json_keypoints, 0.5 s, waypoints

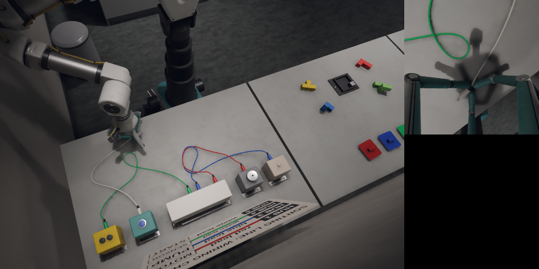R 345 -356 -20, 0 0 -100, -97 -24 0, 10, tips 0 -10 168, 8 5 168, -12 7 168. Base. Camera 815 -343 910, -36 23 -90, 45 89 5
{"arm": {"points": [345.2, -355.5, 99.7, 359.5, -352.0, -20.3, 330.3, -359.3, -20.2], "thumb": [0.0, -10.2, 167.5], "index": [8.3, 5.3, 167.8], "middle": [-12.1, 7.5, 167.9]}, "base": [0.0, 0.0, 0.000]}

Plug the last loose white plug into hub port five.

{"arm": {"points": [344.9, -355.7, 98.6, 356.5, -352.9, -21.4, 332.5, -358.9, -21.3], "thumb": [0.0, -12.6, 168.0], "index": [0.0, -0.1, 167.9], "middle": [-12.4, 6.9, 167.4]}, "base": [-0.1, 0.0, 0.000]}
